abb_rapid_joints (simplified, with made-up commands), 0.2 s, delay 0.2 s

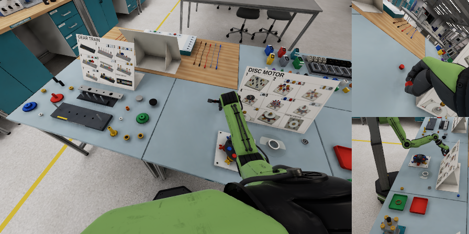R joints 16 22 87 -70 29, 567 -371 48, 1 -8 -100, 86 -50 4, 12, tips 15 34 125, 23 59 125, 7 62 126, -10 43 56. Torso joints 751. Base. Head -10 56. Camera 120 -13 694, 55 -10 -83, -18 -98 0
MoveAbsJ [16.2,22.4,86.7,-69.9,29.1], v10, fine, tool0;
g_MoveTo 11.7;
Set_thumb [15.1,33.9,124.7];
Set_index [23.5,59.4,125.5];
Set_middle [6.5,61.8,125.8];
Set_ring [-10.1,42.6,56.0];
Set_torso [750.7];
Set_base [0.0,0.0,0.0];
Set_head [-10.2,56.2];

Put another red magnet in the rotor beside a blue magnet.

MoveAbsJ [4.4,25.7,105.6,-77.3,36.7], v400, fine, tool0;
g_MoveTo 0.0;
Set_thumb [16.1,49.5,119.7];
Set_index [22.4,53.2,123.5];
Set_middle [5.9,53.2,122.3];
Set_ring [-10.1,42.7,56.1];
